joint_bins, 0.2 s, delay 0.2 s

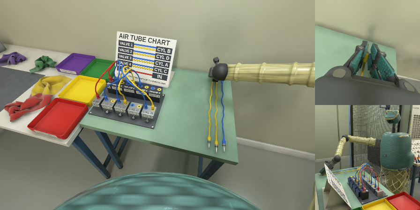R joints 104 52 56 105 33 56 95, 894 -343 876, 76 -19 -62, -24 -97 0, 12. Torso joints 603. Camera 128 0 1448, 65 1 -76, 2 -100 0

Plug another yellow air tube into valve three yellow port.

140 124 130 126 170 141 111 1 128
